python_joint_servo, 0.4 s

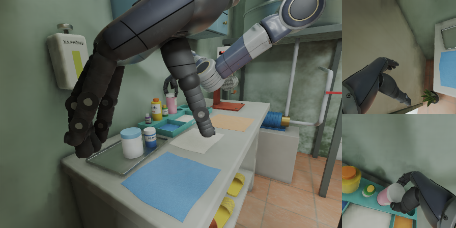R joints 25 57 58 71 -27 -73 -33, 435 -658 142, 0 0 -100, 67 -74 0, 53, tips 16 12 125, 24 81 125, 6 80 125, -10 43 56, -22 42 51. L joints 41 68 -69 110 42 -95 53, 501 142 244, 0 0 -100, -100 0 0, 96, tips 15 12 123, 21 -106 124, 4 -106 125, -13 -107 122, -28 -104 102. Torso joints 566. Base. Camera 488 307 312, -4 -96 -29, -100 6 -5
right.servo_j([0.430, 0.999, 1.016, 1.237, -0.476, -1.266, -0.579])
right.gripper.move(0.053)
right.move_thumb(0.016, 0.012, 0.125)
right.move_index(0.024, 0.081, 0.125)
right.move_middle(0.006, 0.080, 0.125)
right.move_ring(-0.010, 0.043, 0.056)
right.move_little(-0.022, 0.042, 0.051)
left.servo_j([0.708, 1.181, -1.210, 1.926, 0.735, -1.665, 0.923])
left.gripper.move(0.096)
left.move_thumb(0.015, 0.012, 0.123)
left.move_index(0.021, -0.106, 0.124)
left.move_middle(0.004, -0.106, 0.125)
left.move_ring(-0.013, -0.107, 0.122)
left.move_little(-0.028, -0.104, 0.102)
torso.move(0.566)
base.move(0.000, 0.000, 0.000)

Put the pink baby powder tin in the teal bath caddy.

right.servo_j([0.431, 0.980, 1.022, 1.225, -0.462, -1.242, -0.579])
right.gripper.move(0.039)
right.move_thumb(0.017, 0.036, 0.121)
right.move_index(0.023, 0.067, 0.123)
right.move_middle(0.006, 0.069, 0.122)
right.move_little(-0.021, 0.042, 0.051)
